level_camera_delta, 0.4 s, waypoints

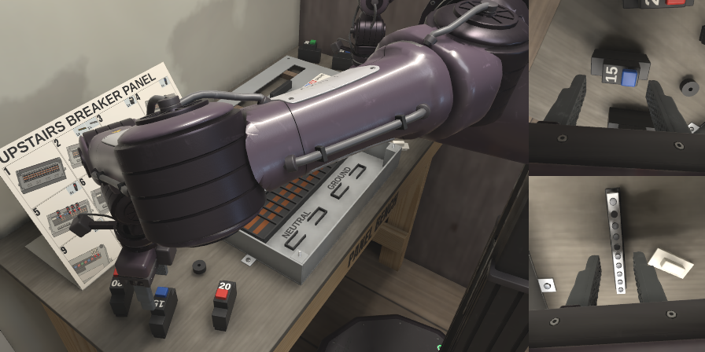R 253 690 1109, 0 100 0, 56 0 83, 32. L -190 643 472, 0 100 0, 13 0 99, 60. Base. Camera 1572, -1 65 76, 100 1 0

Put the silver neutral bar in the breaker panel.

R498533503500501500500 L500500500 B500500500
